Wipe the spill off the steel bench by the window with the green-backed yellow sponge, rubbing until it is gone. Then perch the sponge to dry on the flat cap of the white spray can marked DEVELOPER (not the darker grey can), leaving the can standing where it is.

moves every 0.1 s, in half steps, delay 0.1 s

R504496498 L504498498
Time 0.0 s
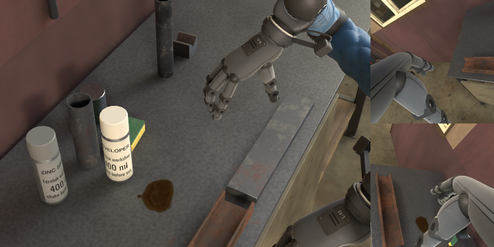C543 R524677455500600500404500471096t517487622i529606624m506607625r482607621e575677517 L541686373501600500596499529096t517513622i529394624m506393625r482393621e579639302

R498500504t500504501i500496501m500495500r500495500
R490504514500504500500
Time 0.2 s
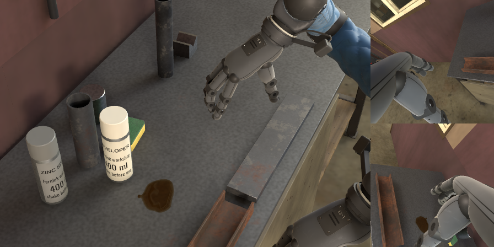C543 R523677455500600500404500471096t517488622i529605624m506606625r482606621e575677517 L541686373501600500596499529096t517513622i529394624m506393625r482393621e579639302

R477516531500508500500i500496501m500495500r500495500
R461526549500510500500t500502501
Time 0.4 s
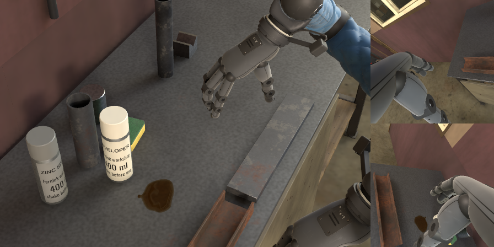C543 R520679458501600500403501474094t517491623i529602625m506602625r482602621e578676518 L541686373501600500596499529096t517513622i529394624m506393625r482393621e579639302

R452534567500512502500i500499500
R448540575500514502500
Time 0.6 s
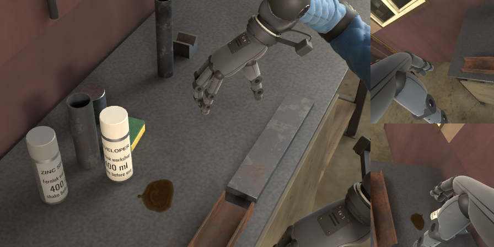C543 R515683466501600500402501478093t517492623i529601625m506601625r483601621e584676520 L541686373501600500596499529096t517513622i529394624m506393625r482393621e579639302

R448540577500516502500
R446540576500516500500
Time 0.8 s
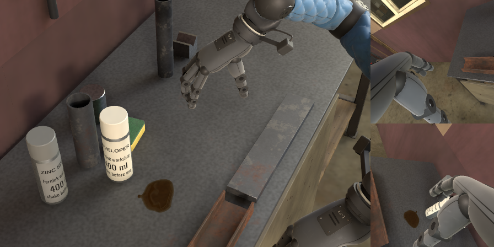C543 R509688475500600500401500484092t517492624i529601625m506601625r483601621e588675521 L542686373501600500596499529096t517513622i529394624m506393625r482393621e579639302

R444540574500516500500
R442540574502516502500
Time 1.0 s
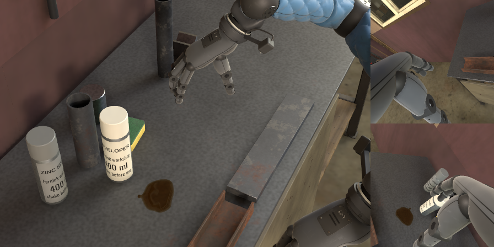C543 R502693483501600499401501490092t517492624i529601625m506601625r483601621e589674522 L541686373501600500596499529096t517513622i529394624m506393625r482393621e579639302

R442540574502514502500
R442540574500514502500
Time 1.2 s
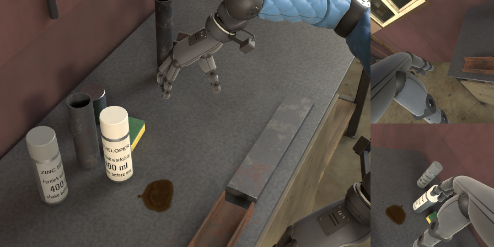C543 R496698492501600500400501495092t517492624i529601625m506601625r483601621e588675521 L541686373501600500596499529096t517513622i529394624m506393625r482393621e579639302

R442544574500516502500
R442548574502516502500
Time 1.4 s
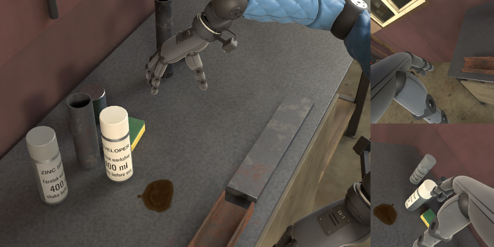C543 R489703500501600499400501501092t517492624i529601625m506601625r483601621e585676521 L541686373501600500596499529096t517513622i529394624m506393625r482393621e579639302

R440552568502516502500
R440558560500516502500
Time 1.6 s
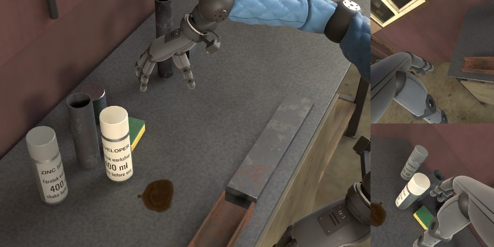C543 R482709508501600500400501507092t517492624i529601625m506601625r483601621e581678520 L541686373501600500596499529096t517513622i529394624m506393625r482393621e579639302

R443566552500516502500
R445572546500516502500
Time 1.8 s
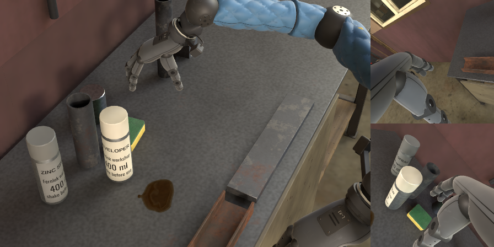C543 R476717515501600499401501513092t517492624i529601625m506601625r483601621e577681518 L541686373501600500596499529096t517513622i529394624m506393625r482393621e579639302

R445578540502516502500
R445582534502516500500
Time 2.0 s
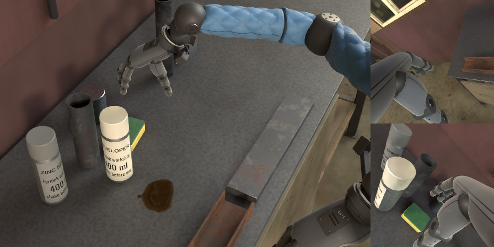C543 R470725520500600500402501519092t517492624i529601625m506601625r483601621e571684515 L541686373501600500596499529096t517513622i529394624m506393625r482393621e579639302

R449580525500516500500e441534462
R454578517500514502500
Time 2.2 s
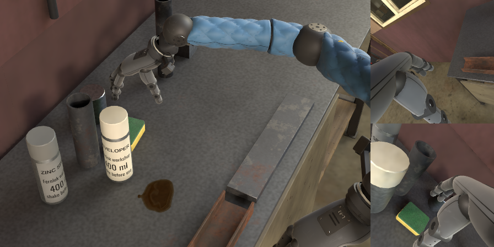C543 R464735524502600499403502525092t517492624i529601625m506601625r483601621e565688511 L541686373501600500596499529096t517513622i529394624m506393625r482393621e579639302

R466558511502512504500
R480540505502508502500
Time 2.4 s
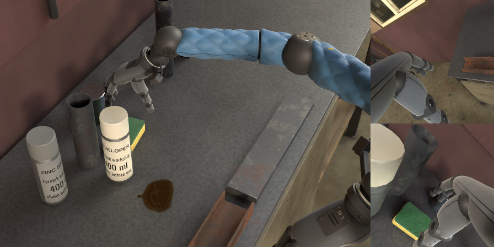C543 R460742526501600500404501530092t517492624i529601625m506601625r483601621e560691508 L541686373501600500596499529096t517513622i529394624m506393625r482393621e579639302

R490520500
hold
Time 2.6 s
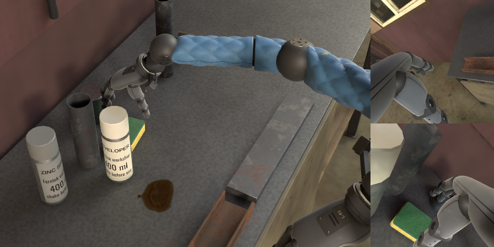C543 R458745526501600500405501531092t517492624i529601625m506601625r483601621e558693506 L541686373501600500596499529096t517513622i529394624m506393625r482393621e579639302

hold
hold
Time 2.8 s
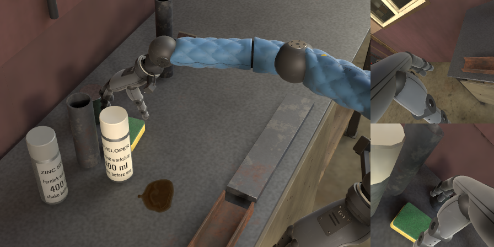C543 R458745526500600500405500531092t517492624i529601625m506601625r483601621e558693506 L541686373501600500596499529096t517513622i529394624m506393625r482393621e579639302

R504496498
hold
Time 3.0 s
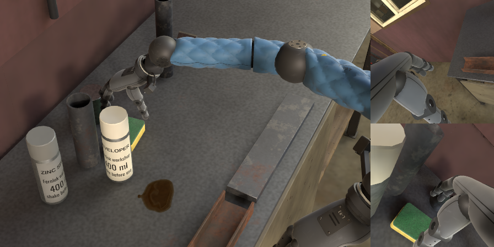C543 R458745526500600500405500531092t517492624i529601625m506601625r483601621e558693506 L541686373501600500596499529096t517513622i529394624m506393625r482393621e579639302

hold
R506492496
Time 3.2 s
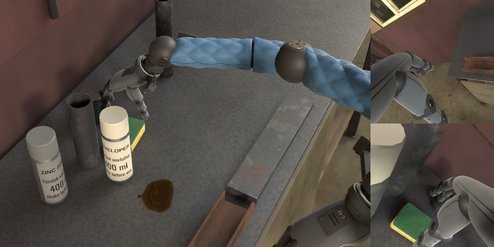C543 R458745526500600500405500531092t517492624i529601625m506601625r483601621e558693506 L541686373501600500596499529096t517513622i529394624m506393625r482393621e579639302

hold
hold
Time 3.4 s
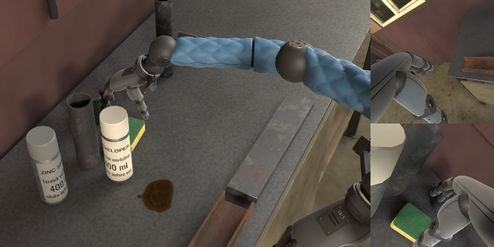C543 R458745526500600500405500531092t517492624i529601625m506601625r483601621e559692506 L541686373501600500596499529096t517513622i529394624m506393625r482393621e579639302

hold
R504508496
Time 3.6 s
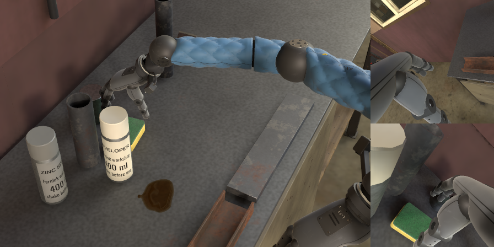C543 R458745526500600500405500531092t517492624i529601625m506601625r483601621e558693506 L541686373501600500596499529096t517513622i529394624m506393625r482393621e579639302

R504522496498502500500
R502544496
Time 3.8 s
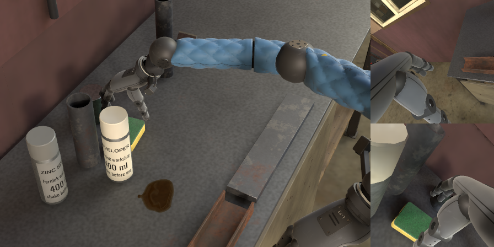C543 R458748526500600500405501531092t517492624i529601625m506601625r483601621e558693506 L541686373501600500596499529096t517513622i529394624m506393625r482393621e579639302

R502560494
R504560496
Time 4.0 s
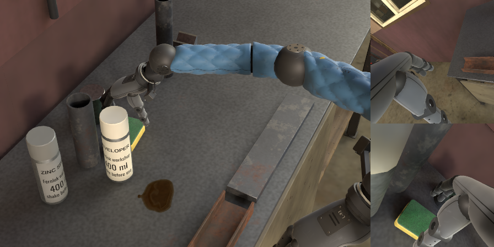C543 R458755525500600499405501532092t517492624i529601625m506601625r483601621e557696505 L541686373501600500596499529096t517513622i529394624m506393625r482393621e579639302

R504550496
R504538498
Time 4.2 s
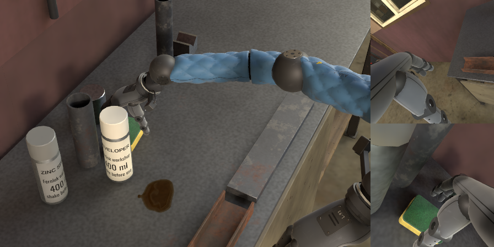C543 R458761525500600499405501532092t517492624i529601625m506601625r483601621e556699503 L541686373501600500596499529096t517513622i529394624m506393625r482393621e579639302

R504526498
R504510500
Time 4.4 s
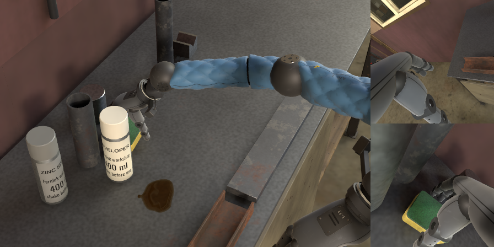C543 R458764525500600499405501532092t517492624i529601625m506601625r483601621e556700502 L541686373501600500596499529096t517513622i529394624m506393625r482393621e579639302

R504500498
hold
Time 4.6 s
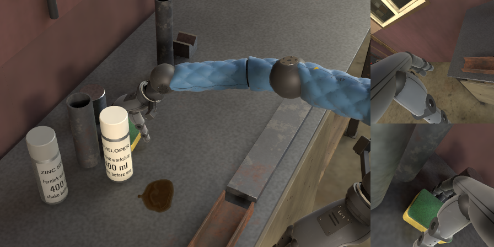C543 R458765525500600499405501532092t517492624i529601625m506601625r483601621e556701502 L541686373501600500596499529096t517513622i529394624m506393625r482393621e579639302

hold
Rt500503500i500497500m500497500r500498500
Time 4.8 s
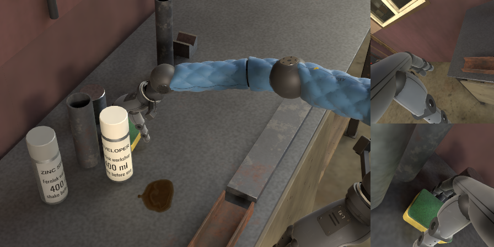C543 R458765525500600499405501532092t517492624i529601625m506601625r483601621e556701502 L541686373501600500596499529096t517513622i529394624m506393625r482393621e579639302

Rt500509500i499491500m500492500r501492500
Rt500512500i499488500m500488500r501488500
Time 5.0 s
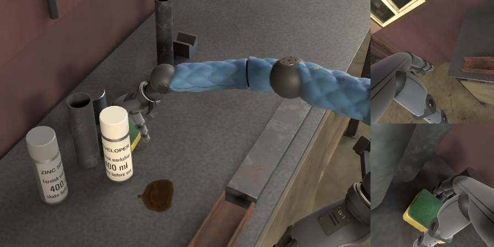C543 R458765525500600499405501532085t517496624i528597625m506598625r483598621e556701502 L541686373501600500596499529096t517513622i529394624m506393625r482393621e579639302

Rt500511500i499488500m500488500r501488500
Ri500499500m500493500r501494500
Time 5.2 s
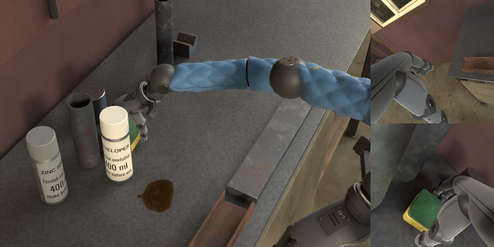C543 R458765525500600499405501532069t517504624i527589625m506590625r484589621e556701502 L541686373501600500596499529096t517513622i529394624m506393625r482393621e579639302

Rt500509500i500494500r501494500
Rt500501500i500498500m500498500r500498500
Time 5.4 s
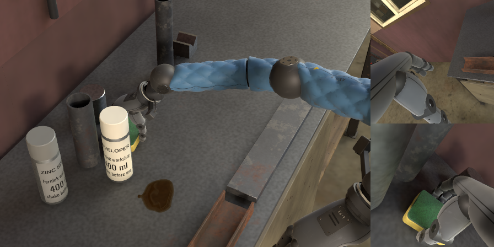C543 R458765525500600499405501532064t517507624i527588625m506587625r484587621e556701502 L541686373501600500596499529096t517513622i529394624m506393625r482393621e579639302

Rt499503500i500495500m500496500r500496500
Rt500509500i500495500r500495500
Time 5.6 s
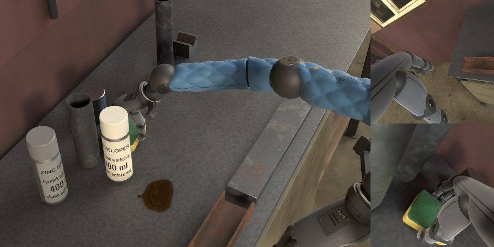C543 R458765525500600499405501532062t517508624i527586625m506586625r484585621e556701502 L541686373501600500596499529096t517513622i529394624m506393625r482393621e579639302

Rt501524497i499488499m500494499
Rt502534493i499482498m500491498r500496500
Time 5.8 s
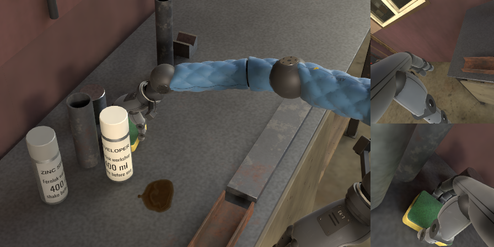C543 R458765525500600499405501532053t517514624i527582625m506584624r484583621e556701502 L541686373501600500596499529096t517513622i529394624m506393625r482393621e579639302

Rt502526494i499485498m500490498r501494500
Rt501514497i499489499m500491499r501491500
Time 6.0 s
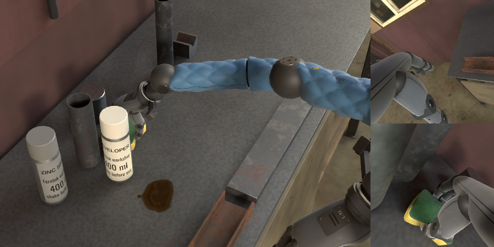C543 R458765525500600499405501532035t518527622i526576624m506579623r484582621e556701502 L541686373501600500596499529096t517513622i529394624m506393625r482393621e579639302

Rt500505499i499493499m500493500r501489500
Rt500502501i500495500
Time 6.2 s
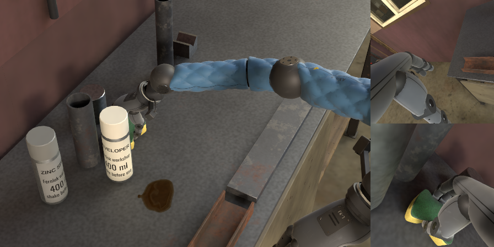C543 R458765525500600499405501532034t518525622i526575624m506576624r485577622e556701502 L541686373501600500596499529096t517513622i529394624m506393625r482393621e579639302

Rt500501500r501493499
R506490498t500502500i500497500m500498500
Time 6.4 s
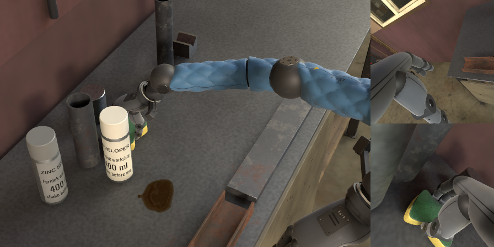C543 R458765525500600499405501532038t518521623i526575625m506575624r485574622e556701502 L541686373501600500596499529096t517513622i529394624m506393625r482393621e579639302

R508480496500496500500t499503500r500495499
R512462496500490500500t499504500i500498500
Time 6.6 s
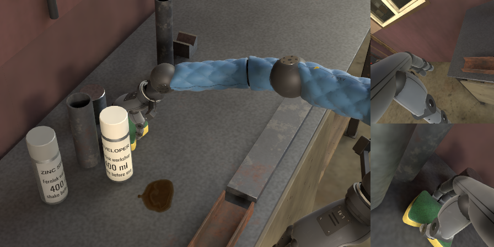C543 R458764525501600499405501531041t518518624i526575625m506575624r485573621e556700503 L541686373501600500596499529096t517513622i529394624m506393625r482393621e579639302

R522436495500484502500t499504500
R538422491500478502500t500505499i500498500
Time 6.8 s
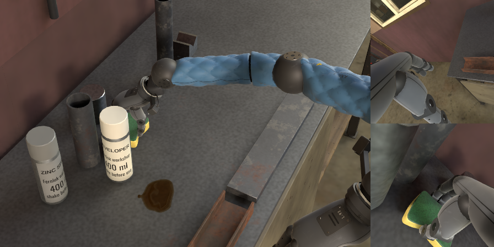C543 R460757525500600499403500525043t517516624i526576625m506575624r485572621e560697506 L541686373501600500596499529096t517513622i529394624m506393625r482393621e579639302

R560428482500472500500t500505499i500498500m500499500
R577442472500468500500
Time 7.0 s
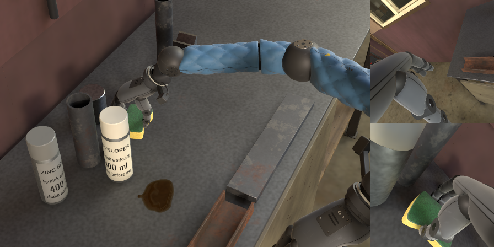C543 R466750523500600500401500515044t517515624i526576625m506575624r485572621e567692512 L541686373501600500596499529096t517513622i529394624m506393625r482393621e579639302

R589462464500468500500
R587478456500470500500t500506500
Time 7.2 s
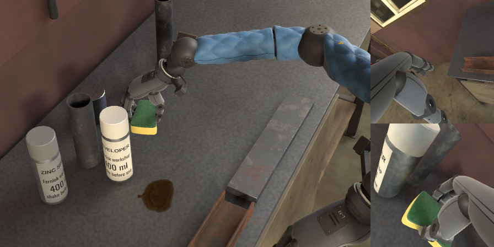C543 R475745519499600501400499503045t517514624i526576625m506575625r485572621e576685518 L542686373501600500596499529096t517513622i529394624m506393625r482393621e579639302

R573492450500470498500
R555498446498470498500
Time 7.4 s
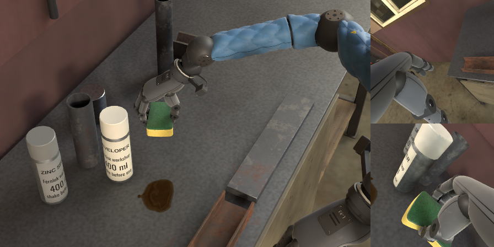C543 R483744514499600501400499492046t517514624i526576625m506575625r485572621e582679520 L542686373501600500596499529096t517513622i529394624m506393625r482393621e579639302

R540502443498468498500i500498500
R530506439498464500500
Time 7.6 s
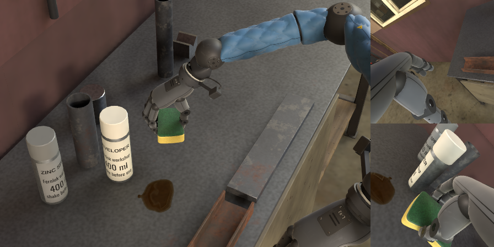C543 R487745508500600501402500480046t517513624i526576625m506575625r485572621e585677521 L541686373501600500596499529096t517513622i529394624m506393625r482393621e579639302

R522506433498464500500
R516510432500464500500
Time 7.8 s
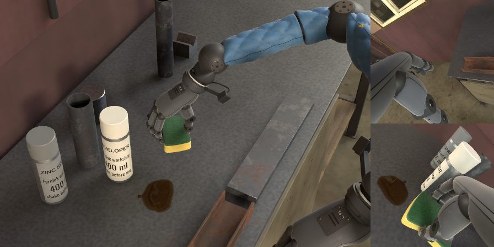C543 R489746501499600500406499466046t517513624i526577625m506575625r485572621e585677521 L541686373501600500596499529096t517513622i529394624m506393625r482393621e579639302

R510518438500464500500
R505528448500466498500
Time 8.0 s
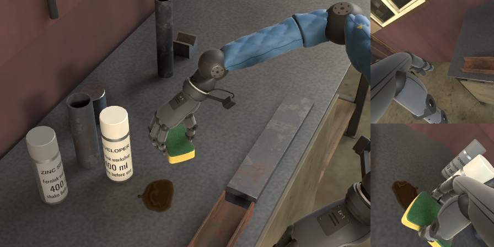C543 R490748494499600500412500453046t517513624i526577625m506575625r485572621e583679520 L541686373501600500596499529096t517513622i529394624m506393625r482393621e579639302

R499538458500466498500
R495540468500468500500
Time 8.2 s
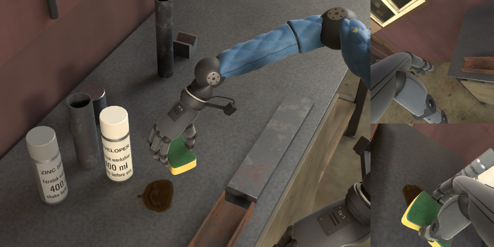C543 R489753489500600500418500442046t517513624i526577625m506575625r485572621e580682519 L541686373501600500596499529096t517513622i529394624m506393625r482393621e579639302

R497534478500476500500
R500522486500486500500
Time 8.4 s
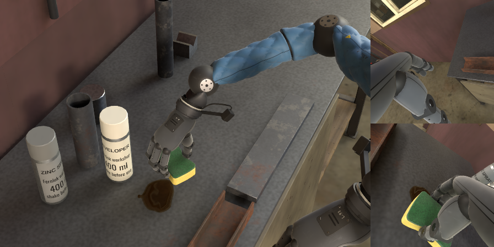C543 R489757487500600500424500435046t517513624i526577625m506575625r485572621e577686518 L541686373501600500596499529096t517513622i529394624m506393625r482393621e579639302

hold
R502498498500498502500
